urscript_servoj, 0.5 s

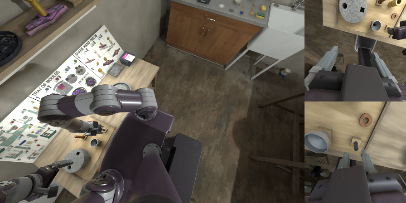R joints -36 57 20 87 3 25 7, 360 32 96, -14 -7 -99, 43 -90 0, 36. L joints 14 0 18 132 0 29 -14, 299 252 332, 0 0 -100, 0 -100 0, 94. Torso joints 855. Base. Camera -36 -50 905, 14 -33 -93, -92 -39 0
servoj([-0.6200, 0.9874, 0.3544, 1.5170, 0.0610, 0.4313, 0.1176]) # right
rq_move(158) # right
servoj([0.2529, 0.0036, 0.3224, 2.3111, -0.0024, 0.5044, -0.2510]) # left
rq_move(0) # left
set_torso([0.855])
set_base([0.000, 0.000, 0.0000])

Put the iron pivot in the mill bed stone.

servoj([-0.6103, 1.1145, 0.3583, 1.4167, 0.0614, 0.4010, 0.1069]) # right
servoj([0.2533, 0.0027, 0.3225, 2.3119, -0.0021, 0.5041, -0.2515]) # left
set_base([0.000, 0.000, -0.0001])
